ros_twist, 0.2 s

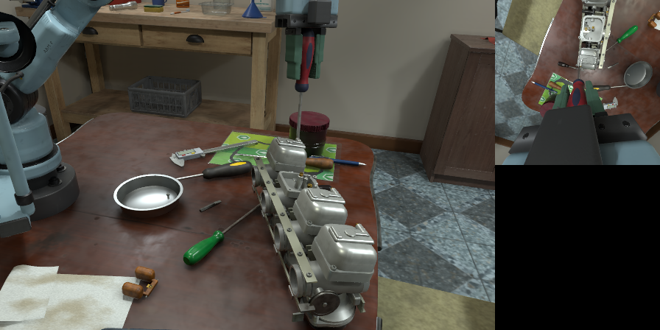R 458 -230 256, -6 -14 -99, -100 8 5, 32. Camera 26 -741 424, 47 74 -48, 85 -52 3

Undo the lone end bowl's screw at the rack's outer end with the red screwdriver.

twist: {linear: {x: 0.000, y: -0.005, z: -0.002}, angular: {x: -0.20, y: -0.29, z: -2.13}}
gripper: {position: 0.022}
